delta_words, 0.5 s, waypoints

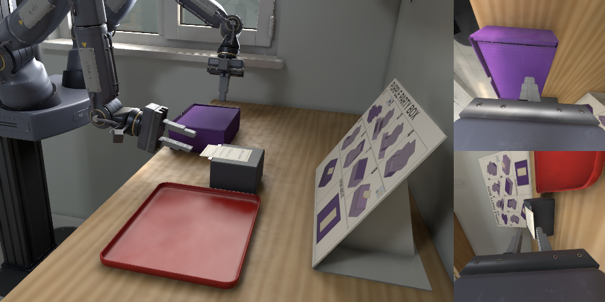R -77 342 890, 95 21 -23, -21 98 5, 30. L 1 314 1213, -8 93 -36, 97 -1 -24, 0. Base. Camera 437, 2 38 93, 100 -5 0

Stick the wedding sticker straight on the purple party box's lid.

R right 41 down 14 near 7 tipaway 0 L right 0
